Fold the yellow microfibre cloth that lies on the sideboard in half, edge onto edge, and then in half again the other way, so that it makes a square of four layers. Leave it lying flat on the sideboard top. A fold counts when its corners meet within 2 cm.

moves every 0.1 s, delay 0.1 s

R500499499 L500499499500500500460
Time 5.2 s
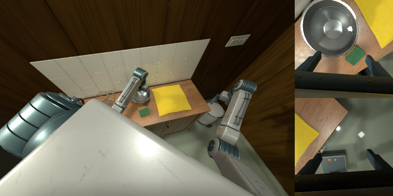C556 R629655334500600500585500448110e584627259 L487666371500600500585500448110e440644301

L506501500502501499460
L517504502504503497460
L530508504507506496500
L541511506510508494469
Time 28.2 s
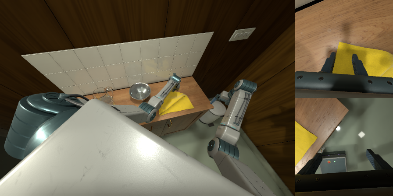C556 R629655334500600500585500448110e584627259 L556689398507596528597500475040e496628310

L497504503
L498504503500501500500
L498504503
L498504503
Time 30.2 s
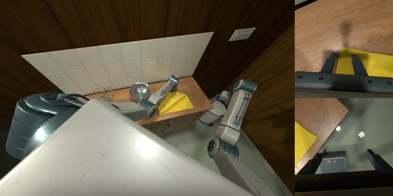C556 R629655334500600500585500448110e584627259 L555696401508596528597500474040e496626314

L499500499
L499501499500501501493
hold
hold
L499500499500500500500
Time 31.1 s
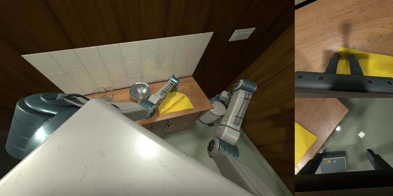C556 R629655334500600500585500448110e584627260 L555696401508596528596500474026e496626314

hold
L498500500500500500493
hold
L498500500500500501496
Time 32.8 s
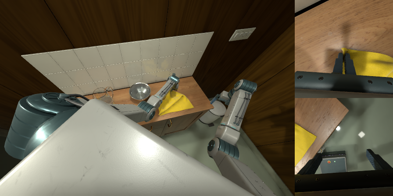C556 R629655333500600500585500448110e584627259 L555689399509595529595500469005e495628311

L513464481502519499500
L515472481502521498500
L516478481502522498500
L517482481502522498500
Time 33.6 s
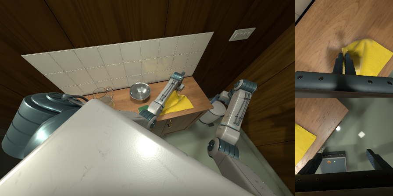C556 R629655334500600500585500448110e584627260 L566673386528593525569499427005e497633300

L518493482500522496500
L518496482500522496500
L518498483500521496500
L519500482500521496500
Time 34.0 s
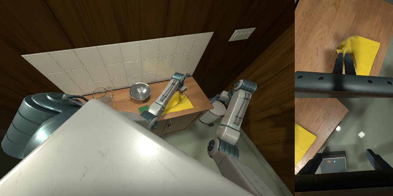C556 R629655334500600500585500448110e584627260 L572671380537591517547497412005e498633298

L519500482500521496500
L520503481500521495500
L520505481500521495500
L521508481500521495500
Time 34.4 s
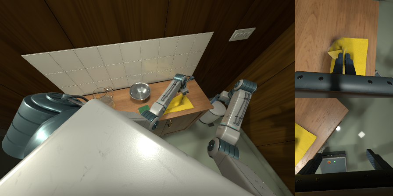C556 R629655334500600500585500448110e584627260 L579672374545589507523496403005e499632298

L521511482500521496500
L521515482501520496500
L520516483501518496500
L518516485501515496500
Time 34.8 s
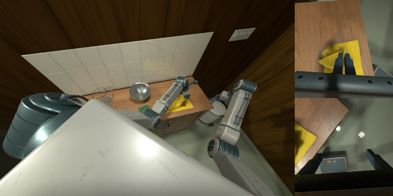C556 R629655334500600500585500448110e584627259 L588678367549587494495496400005e502629300

L514514488501512497500
L508509493501508498500
hold
L500500498
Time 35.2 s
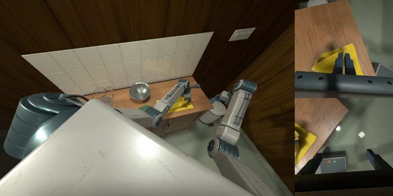C556 R629655334500600500585500448110e584627259 L592682364551585489483497401005e504627302

L499499499
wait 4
L500499497497498503500
L502500493494495506500
L505501490491493509500
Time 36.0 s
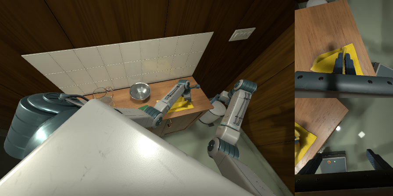C556 R629655334500600500585500448110e584627259 L593682363550586488485495401005e505626303

L506503488490491510500
L506504487489490511500
L504506486488490511500
L504508486489490510500
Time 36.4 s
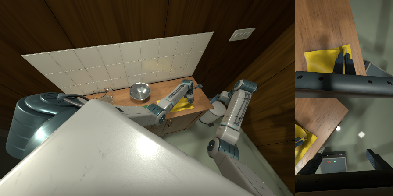C556 R629655334500600500585500448110e584627260 L595683360542589483495484401005e509622305

L504510487491489510500
L504510488493489508500
L502508490494491507500
L500505494
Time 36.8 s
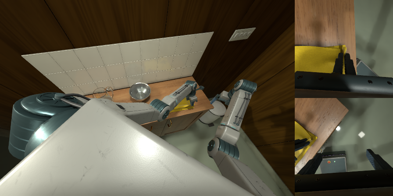C556 R629655334500600500585500448110e584627259 L597687356533592477511472405005e513616308

hold
hold
L499498500500499500500
hold
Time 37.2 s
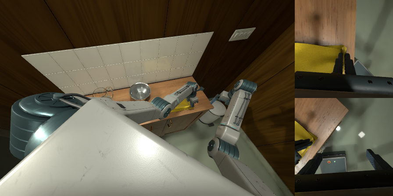C556 R629655334500600500585500448110e584627259 L597689354531592475516470406005e514614309

L499498499
hold
hold
L498503499504504498500
L498508501507508496500
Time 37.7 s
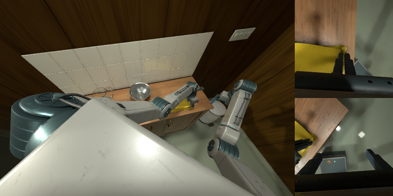C556 R629655334500600500585500448110e584627259 L597689354531592476517470406005e514614309

L497511504509510496500
L497509508510508498500
L496506511509506500500
L495502513507504501500
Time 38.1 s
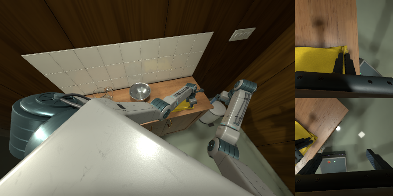C556 R629655334500600500585500448110e584627260 L597693356532593481506478403005e514615308

L495500514506502501500
L495499513505501501500
L497498508503501501500
hold
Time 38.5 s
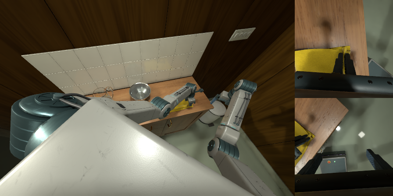C556 R629655334500600500585500448110e584627259 L596694361530594487503486401005e514614310

hold
hold
L498498499
hold
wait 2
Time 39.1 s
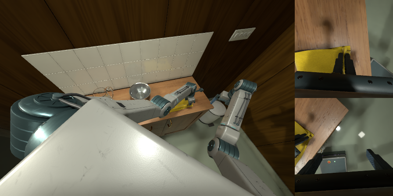C556 R629655334500600500585500448110e584627259 L596694362530595488502487401005e514613311

L497498498
hold
hold
hold
hold
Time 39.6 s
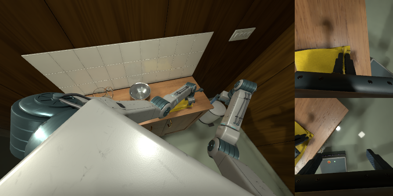C556 R629655334500600500585500448110e584627259 L595694362530595488502487401005e514614310

R499498499500483500500
R499498499500467500500
R499498499500455500500
R499499500500452500500
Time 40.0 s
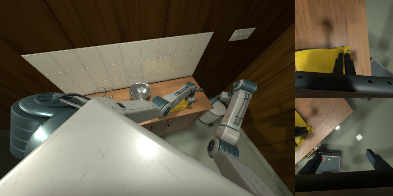C556 R629655333500600500595500470110e584627259 L595694362530595488502487401005e514614310

R499499500500451500500
R499499500500454500500
R499498499500468500500
hold
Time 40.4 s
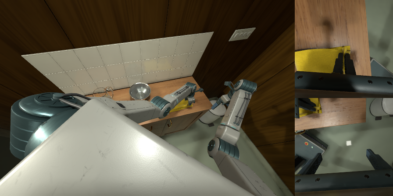C556 R629655334500600499595501530110e584627260 L595694362530595488502487401005e514614310

hold
hold
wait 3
R498498499
R497497499
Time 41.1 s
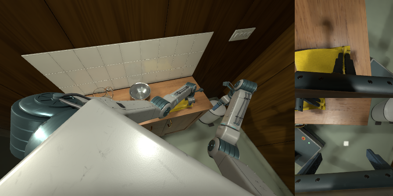C556 R629655333500600499594500534110e584627260 L595694362530595488502487401005e514614310

hold
hold
hold
L498497503501500500500
L497496506502500500500
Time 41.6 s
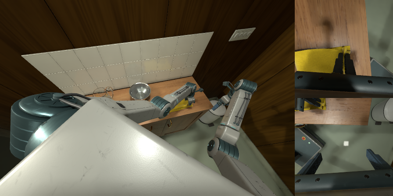C556 R628655333500600499594500534110e584628260 L595694362530595488502487401005e514614311

L497494509503500500500
R499499500500499500500 L496495509503500500535
R497501502500496500500 L497495506
R494503504501492500500 L497495503501500500540
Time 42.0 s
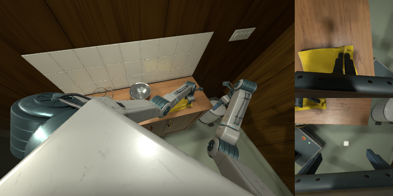C556 R628655333500600499594501535110e584627260 L595693365530595491502490401005e514614311

R490506507501487499500 L496487504501500500540
R488509509500483499500 L491477506501499500540
R486511511500480500500 L478470505501498499540
R485511512500479500500 L464470503501498498540
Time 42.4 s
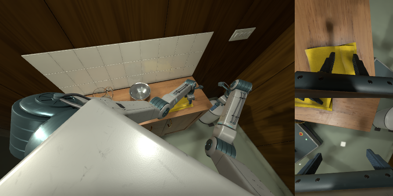C556 R625659337500600500585500552110e580628261 L592686367530595492503491400046e511618308

R485511512500479500500 L450477497500498496540
R485511512500479499500 L442483493499498494540
R485512512501478499500 L439491486498498493524
R485512513501478500500 L439495481498498493500
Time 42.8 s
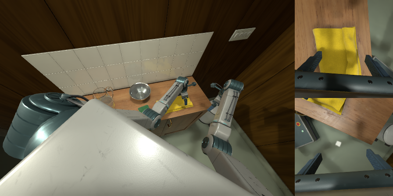C556 R621663341500600499571500570110e578627263 L576680366535593493505491401110e502629300

R485512512500478500500 L440499476500496496500
R486512512500479500500 L441500474504494500500
R486512512500479500500 L442502471506492502500
R486512512501479500500 L443504470507492503500
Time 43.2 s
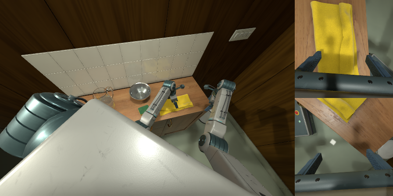C556 R615668346500600500547500588110e574626266 L553679357539592498512493401110e483644282

R484513511501478500500 L447507469506492502500
R481514511501478500500 L453509470504494501500
R479516512500478500500 L461510473503495500500
R478517512500479499500 L470508478502497499500
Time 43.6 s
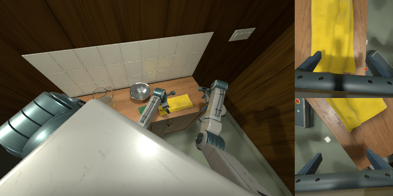C556 R610673350500600500524500597110e571625268 L538682348537593507519499402110e474648269

R478517512500479499500 L482505486501498499500
R478517512501479500500
R480516511500480500500 L498500498
R481515510500481500500
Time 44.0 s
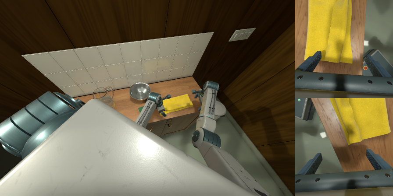C556 R603679355500600500498500600110e567624271 L532684344538592509522500402110e467650261

R484512508500484500500
R487509506501487500500
R491504503
hold
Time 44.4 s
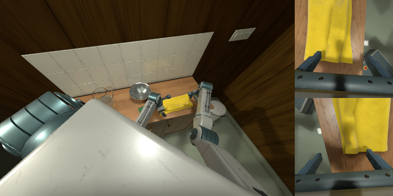C556 R597684358500600500479500598110e565622273 L532684343538592509522500402110e466650261

R499499499
R500498499500500500500
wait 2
R500499499
L500499499
